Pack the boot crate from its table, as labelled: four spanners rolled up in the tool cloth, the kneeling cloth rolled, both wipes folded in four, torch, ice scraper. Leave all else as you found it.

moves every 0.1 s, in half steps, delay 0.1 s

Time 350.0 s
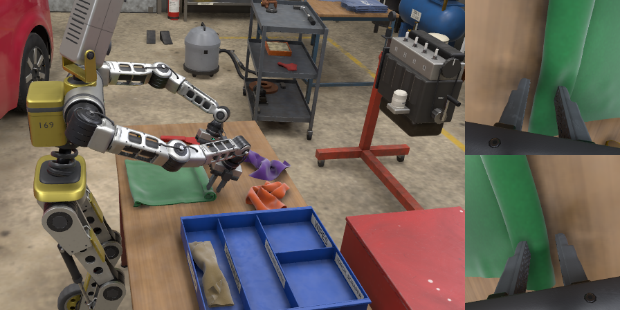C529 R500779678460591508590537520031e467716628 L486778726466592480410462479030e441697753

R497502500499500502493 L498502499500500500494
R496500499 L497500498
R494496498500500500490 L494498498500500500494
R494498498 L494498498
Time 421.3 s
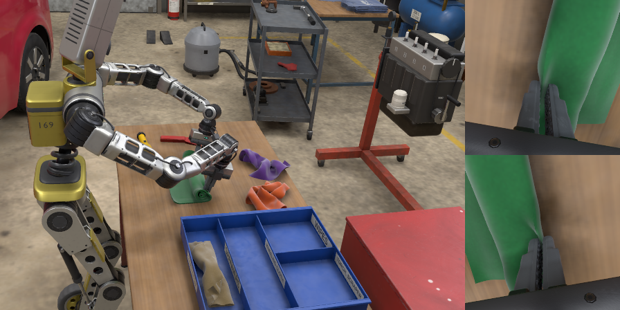C529 R495778676471595508594527521004e465724616 L483778726478596481406474479008e433703763

R524504501 L521506508
R511504498
hold
hold
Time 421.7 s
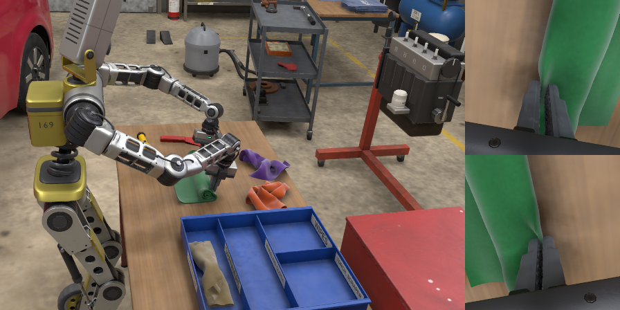C529 R500778677476597509595522522004e466723617 L488778727482597481405478479008e434703762

R502496497501500488500 L501498506505500486500
R500486497505500476500 L499490504509498474500
R496480495506500472500 L496484502510498470500
R496478495506502472500 L496482499509500472500e468478536
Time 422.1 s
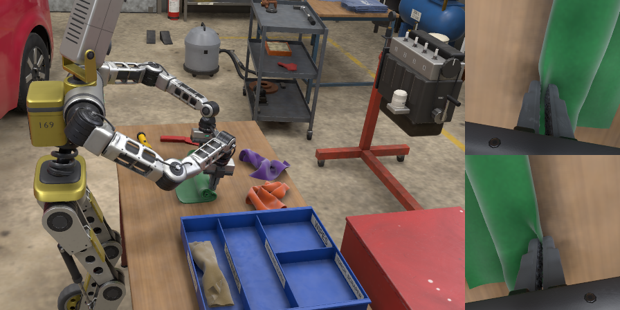C529 R499776677486598511597511522004e465724613 L487776727493599485403489478007e431702766

R494482495505502474500 L493484500507500473500e472478531
R486486495506500475500 L488486499506500475500
R482488494507500478500e494506458 L484486498506500475500
R484488495505500476500 L484488498506500475500
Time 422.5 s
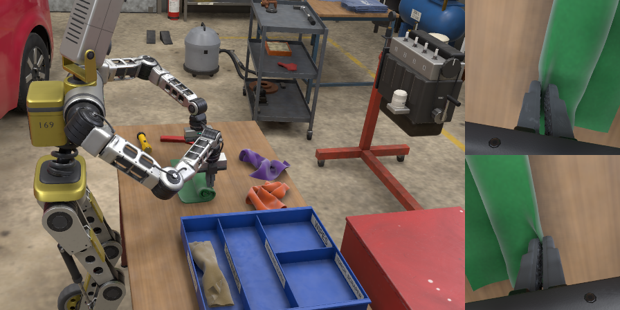C529 R497773676505599515597492522004e464727604 L485773726511599489403508478007e425698773

R485488497505500476500 L484488498505500476500
R484490495505500479500 L481488499505500479500
R482494494504500481500 L480492497505500479500
R482496494504500481500 L481496496505500479500
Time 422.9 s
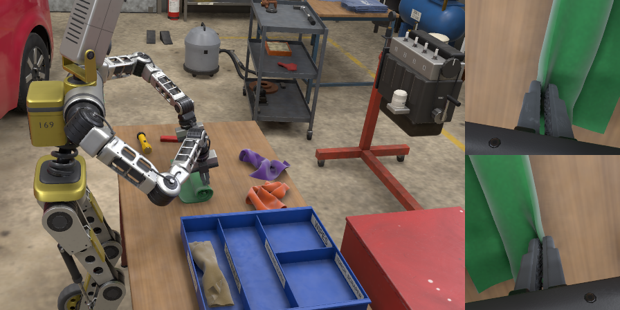C529 R493770675521596519595475521004e462728597 L481771726527596493406525479007e419697778

R479498495504500481500 L481500496506500482500
R480498493503500482500 L482500494505500484500
R479498495503500482500 L481498496505500484500
R479498495503500482500 L479498495504500481500
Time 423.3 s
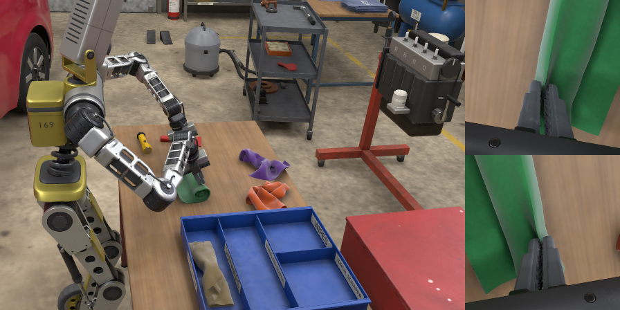C529 R489770674533592521590462520004e459730592 L478770724540592496410539480007e414698781

R479496495503500482500 L478498496504500481500
R479498495505500484500 L480498497505500484500
R481502496505500484500 L481502496503500485500
R481506496503500485500 L481506496503500485500e488508503
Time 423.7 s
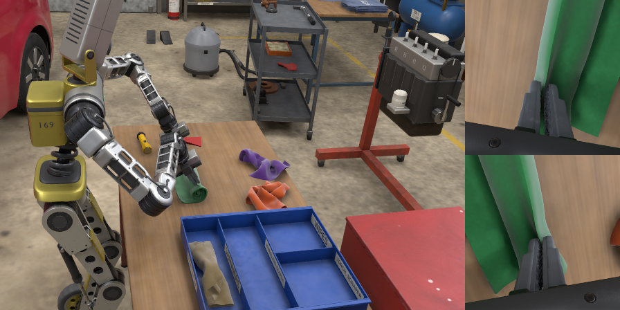C529 R485769673545586524585451519004e457732589 L473770724552586498416550481007e409700783

R479506495502500487500 L481508496504500488500
R480508493502500487500 L481506496504500488500
R479508495502500487500 L479508495504500488500
R479506495502500487500 L479508495502500487500
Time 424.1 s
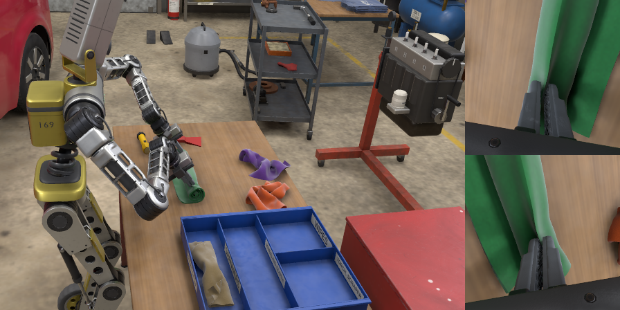C529 R480770672553581526580442518004e453735587 L469771723559580500421559482007e407702784

R479508495502500487500 L479508495502500487500
R479510495504500488500 L479508495504500488500
R479512495503500490500 L480510497503500490500
R482512494502500491500 L481512496503500490500
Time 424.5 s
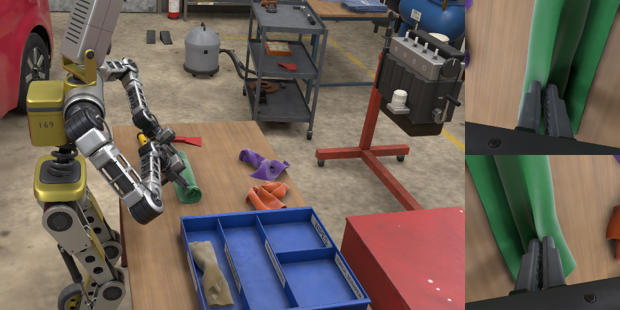C529 R476772671560575527574435517004e450737585 L465772721567574501427566484007e404706784

R484514495502500491500 L482514497503500492500
R484514495502500491500 L484516495502500494500
R482516494500500493500 L484518495502500494500
R482516497502500494500 L484518495503500492500
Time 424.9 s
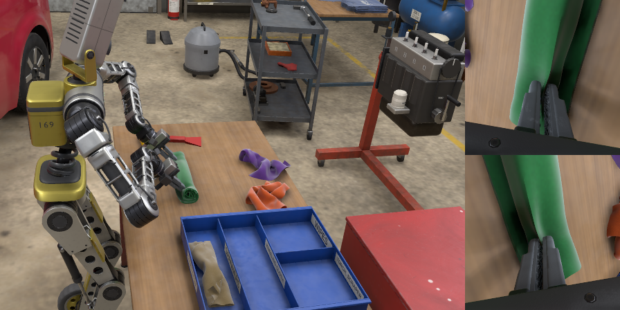C529 R472775670565571528570430516004e447739584 L461775721571570502431571485007e401710784

R482518497502500494500 L484518495502500494500
R484516495500500493500 L484518495502500494500
R489510495 L490514497
R497506498 L496508499
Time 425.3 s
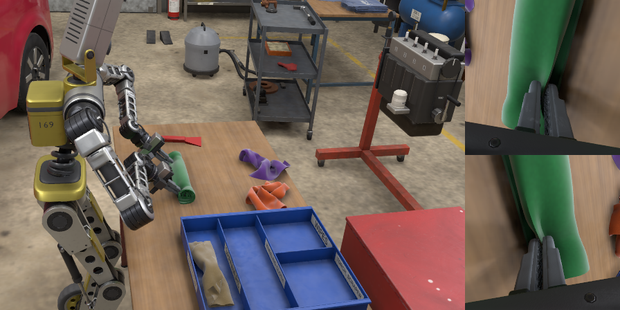C529 R468777670568567529566427515004e444742583 L457778720575566503435575486007e400714783

R503504500500500500500
hold
hold
R503498500500500500514 L503500500498500503505
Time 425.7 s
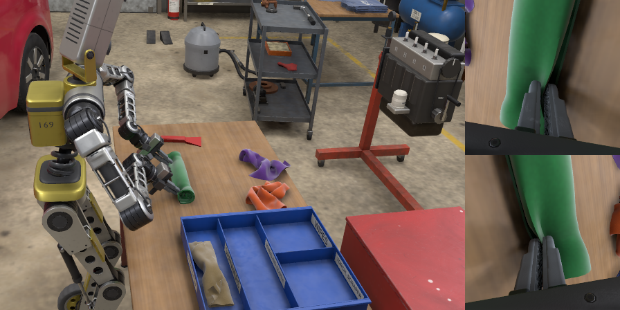C529 R468778670568567529566427515004e443742582 L457778720575566503435575486007e399714782

R504494501500500503511 L503496500496500505508
R506494502 L504496501496500505500
R504492501 L504496501
R498490499 L499494502
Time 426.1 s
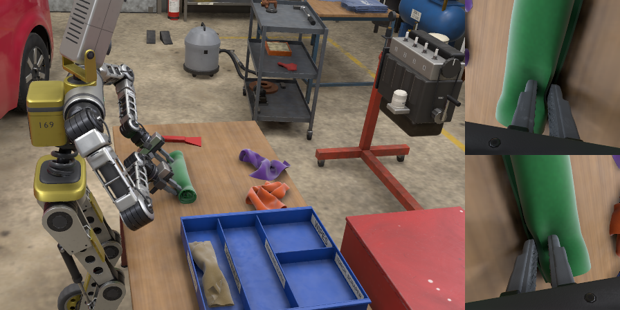C529 R469777670567568529567427515015e444741582 L458777720574568502433573484015e399713783

R494488495 L492490501
R489488495 L487486501
R488488496 L486486499
L491492498
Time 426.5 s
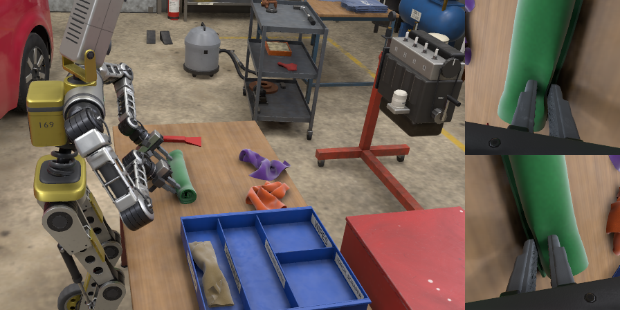C529 R467774669567568530567427515015e444741582 L456775720573568502433573484015e398712784

R497496500
L500500500
hold
R500500500500500500506 L500498500500500500506
R503494502498500506500 L504488505499500512500
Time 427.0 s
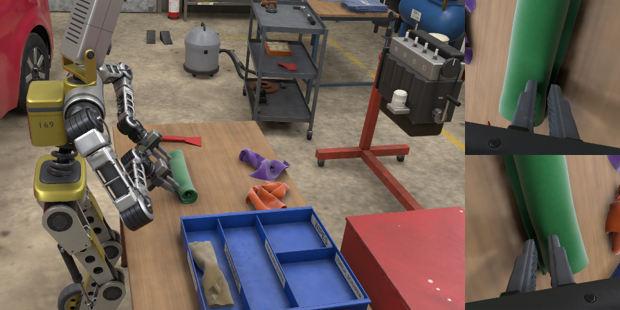C529 R466774669567568530567427515015e443741582 L455774720573568502433573484015e397712784

R505484506495500516506 L506474512494498525506
R504478508495500524500 L509464514492500531500
R501476508494500525506 L507462515492500534506e507442515
R501476508494500525500 L505462516489496532500e505444511
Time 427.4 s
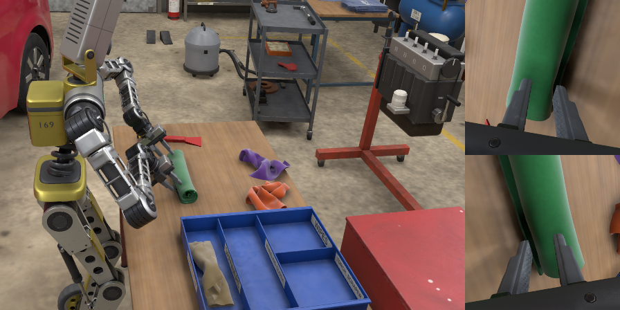C529 R467771669560575528574435517027e446740584 L456770722563578500423562482027e398705786

R501476508495500524506 L506466519487492528505
R502478507493500522500 L507472528486484522500
R502476507493500522505 L508474530484478518505
R503480512494500525500e524486528 L506476532481476516500
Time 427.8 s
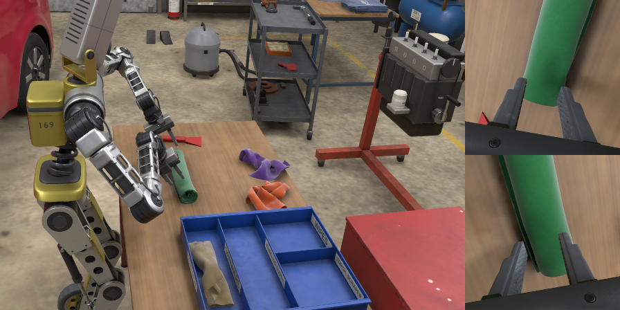C529 R467766671546585525584450519039e451738589 L458762726546589497414543473038e397695788

R503486520494500525507 L506476532481476516505
R502490524495500524500 L506476532481474516500
R501494526495500524505 L509474532482474514505
R503494527495500524500 L509474532482476514500
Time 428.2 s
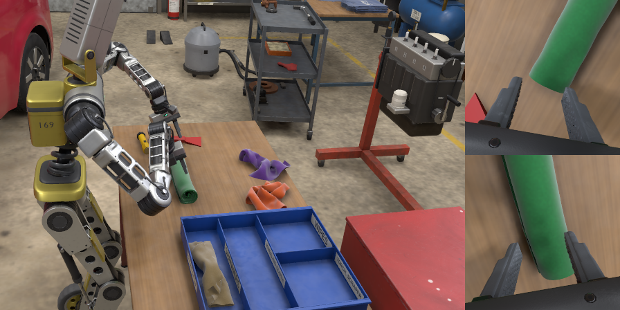C529 R468762675529593521592466521051e455736596 L459757733536593492417528452048e392691790

R503494527493500522507e519484539 L509474532482476514505
R503492527493500522500e527472535 L509474532482474514500
R501494526494500525506e528468530 L509474532482474514505
R500494527495500524500e526466529 L512476531485474514500
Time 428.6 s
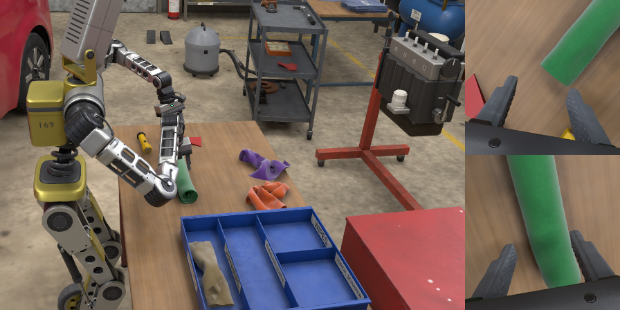C529 R469761680513598517596484522063e459732604 L461751740528595485425512435058e389689791

R501494528495500524506e525466531 L516478532489472512506
R503496527495500524500e517474535 L520478534494470508500
R503500530495500524506 L524478535499468504506
R504504532495500524500 L527478535502466504500
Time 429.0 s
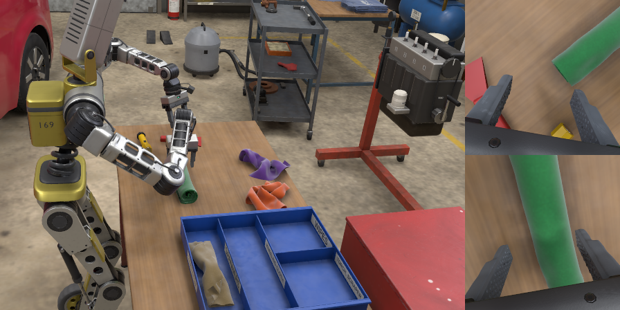C529 R469760686495599513598502522075e464726610 L464746747524596482440500420069e388687791

R504506532495500524505 L528480533502466504505
R504506532495500524500 L528480533503466502500
R505504531493500522500 L528480533503468502500
R503504522497500515500 L518486523502478501500
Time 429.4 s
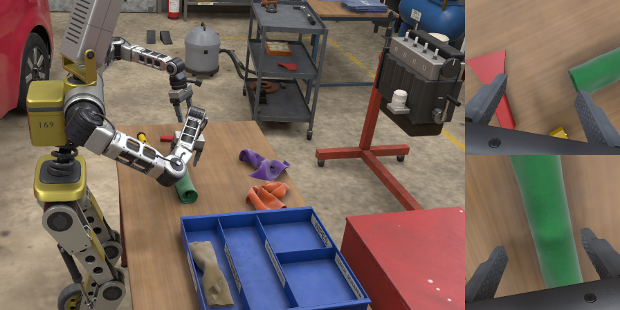C529 R470761693477597509595521522086e464724620 L470742754525596490462500408080e392686790

hold
R500500500500500500500 L500500500500498500500
L500500500
hold
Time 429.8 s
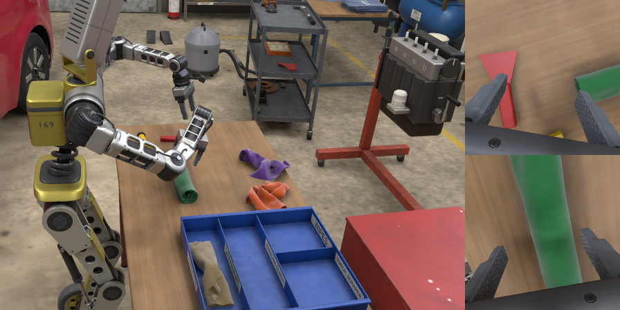C529 R470761696470595508594528521086e464723625 L473740757525597493471500404080e393686790

R499514502499500492500 L500500500
R497528500496500482503
R497536500495498476500
R497538500495498474496
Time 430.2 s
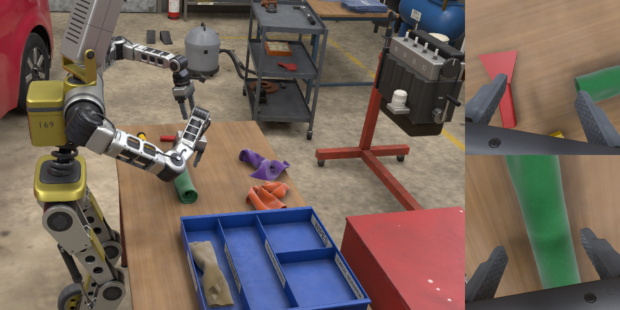C529 R470764696476597506595522521087e464724624 L473740757525597493471500404080e393686790

R496538502495498476500
R499536502496498482500
R499536502497500488500
R497538500497500490497
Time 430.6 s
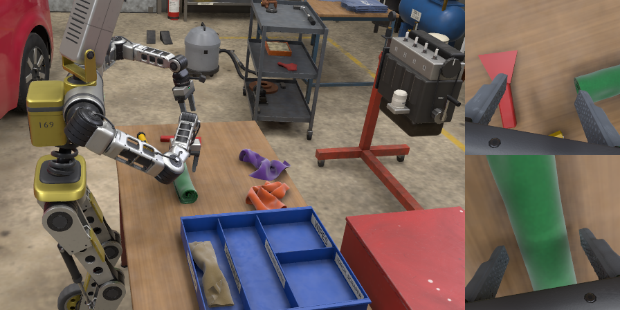C529 R470772696492600502597507522083e462726625 L473740757525597493471500404080e393686790

R497538500499500492500
R498534499499500492500
R498524499499500494500
hold
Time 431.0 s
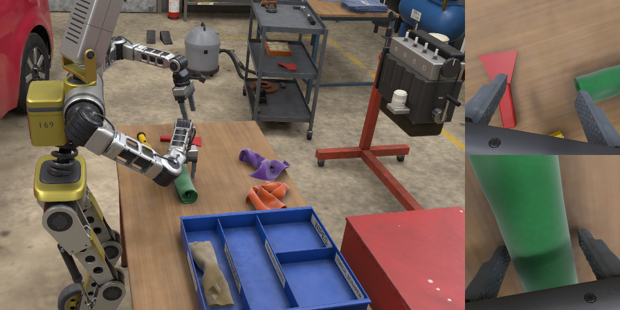C529 R469780696499600500598501522080e460728625 L473740757525597493471500404080e393686790

hold
hold
R499498502500500500488
R500500503500500500476
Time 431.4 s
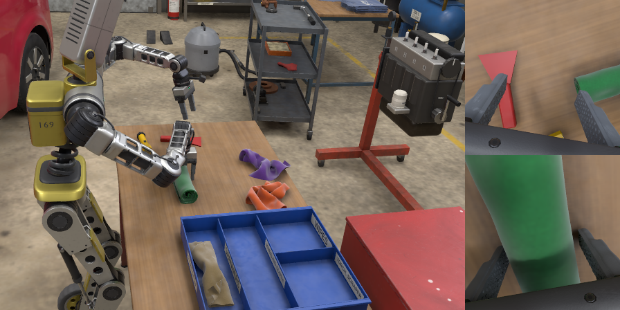C529 R469781696500600500598500522080e460729625 L473740757525597493471500404080e393686790

R500500503
hold
R500500500500500500490
hold
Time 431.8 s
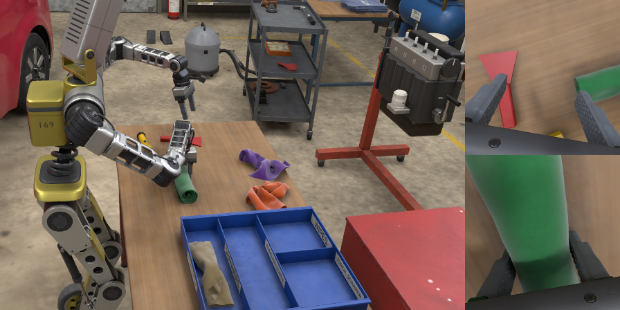C529 R469781697500600500598500522047e460729625 L473740757525597493471500404080e393686790

R500500500500500500497
hold
R500500500500500500490
hold
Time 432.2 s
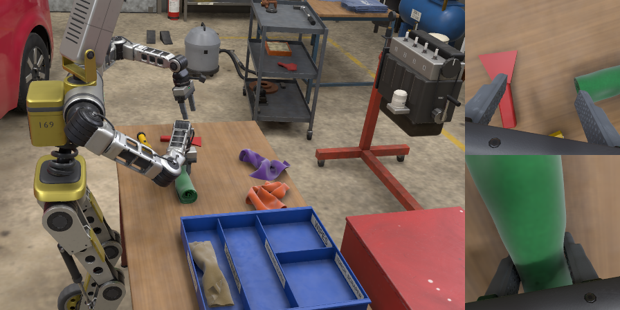C529 R469781697500600500598500522035e460729625 L473740757525597493471500404080e393686790

hold
R500502500500500500490
R500502500500500500490
hold
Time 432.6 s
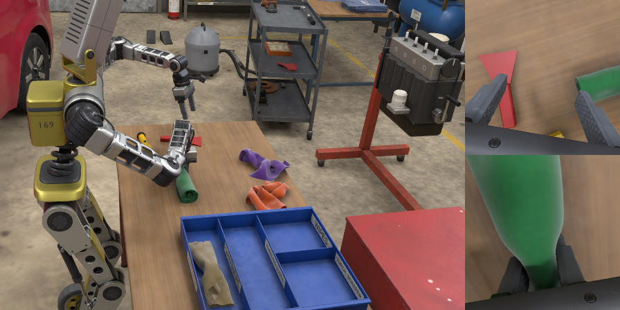C529 R469781697500600500598500522027e460729625 L473740757525597493471500404080e393686790

hold
R500502500500500500496
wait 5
R503484500
R504466498500500497500
R507458498501500496500
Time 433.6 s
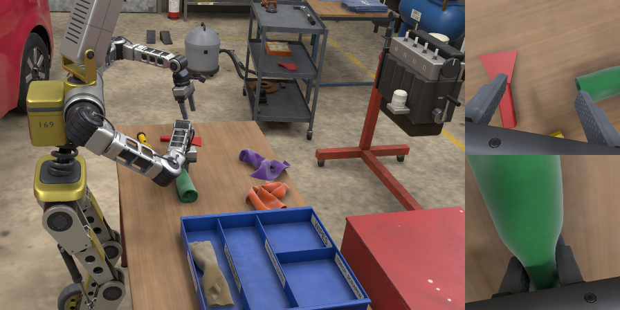C529 R469780697500600500598500522025e460728625 L473740757525597493471500404080e393686790

R508458496501500496500
R512456494501500496500
R512458491501500496500
R513460489502500494500
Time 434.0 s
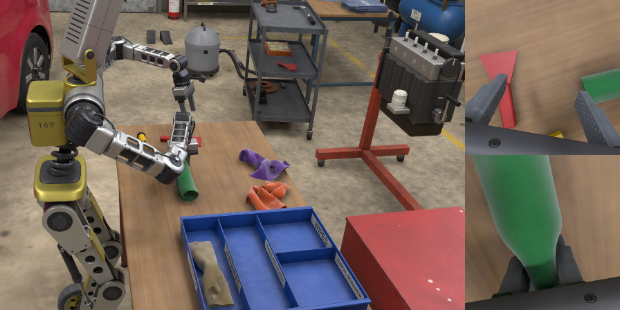C529 R471771696503600500598497522025e463725624 L473740757525597493471500404080e393686790

R514460488502500494500
R515460486501500496500
R516458485501500496500e522468487
R517460487502500494500e527456483
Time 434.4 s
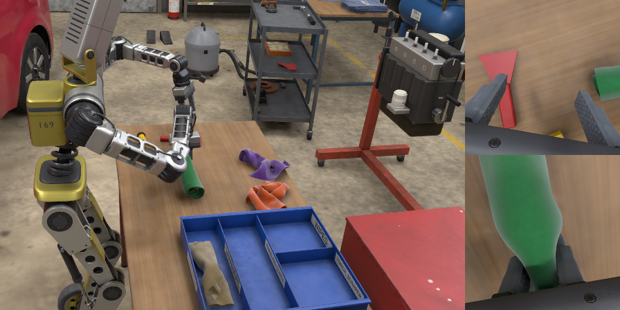C529 R474762693506600501597493522025e465722622 L473740757525597493471500404080e393686790

R517462487502500494500e525456483
R509476492e513472489
R502492497
hold
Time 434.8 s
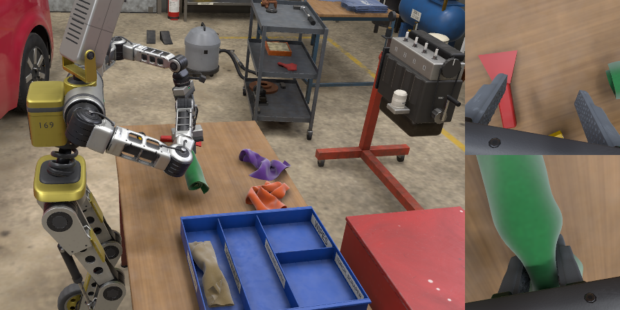C529 R476755690510599503597490522025e470714618 L473740757525597493471500404080e393686790

R500502500498500499500
hold
hold
hold
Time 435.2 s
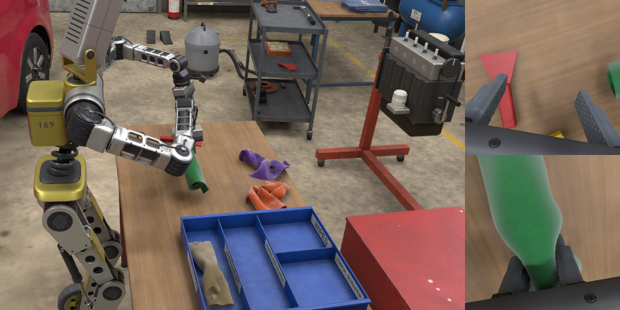C529 R476755690510599502597490522025e470714619 L473740757525597493471500404080e393686790

hold
hold
hold
hold
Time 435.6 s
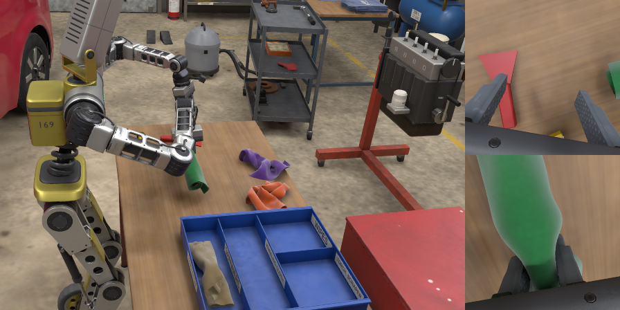C529 R476755690510599502597490522025e470714619 L473740757525597493471500404080e393686790

hold
hold
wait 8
R502496497
R513476485501500498500e510482483
